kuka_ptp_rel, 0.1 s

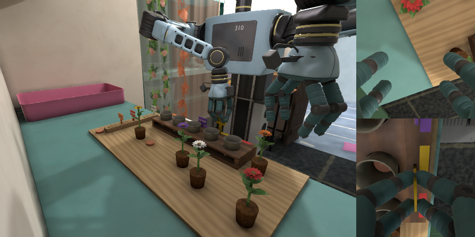R joints 98 2 -110 116 -95 61 114, 266 83 119, 0 14 -99, -100 1 0, 0, tips 19 -7 130, 19 6 131, -19 7 131, -19 -7 131. L joints 119 74 -116 107 -82 89 -84, 442 359 238, 1 0 -100, -44 -90 0, 58, tips 19 37 131, 19 -37 131, -19 -37 131, -19 36 131. Torso joints 712. Base. Camera 823 445 368, -64 -68 -36, -73 68 0

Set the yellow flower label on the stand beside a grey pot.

R: PTP_REL {A1 -0.35, A2 -0.16, A3 -0.48, A4 -0.18, A5 -0.52, A6 -0.32, A7 0.13}
L: GRIP(58.1)
